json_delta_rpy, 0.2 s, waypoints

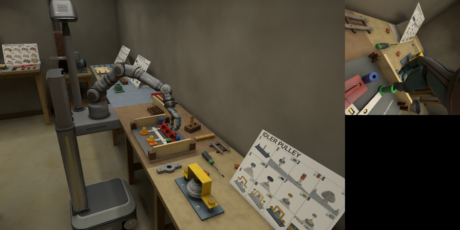R 409 -472 151, -16 -8 -98, 20 -98 5, 22, tips 13 22 105, 17 57 105, 3 57 105. Base. Camera -86 -1513 765, 38 82 -42, 91 -41 2

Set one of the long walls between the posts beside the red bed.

{"arm": {"position": {"x": 11.8, "y": 65.7, "z": 13.5}, "rotation": {"roll": 2.0, "pitch": -1.8, "yaw": 9.8}, "thumb": {"thumb_x": 0.0, "thumb_y": -0.2, "thumb_z": 0.0}, "index": {"index_x": -0.4, "index_y": 0.4, "index_z": 0.1}, "middle": {"middle_x": 0.0, "middle_y": 0.2, "middle_z": -0.1}}}
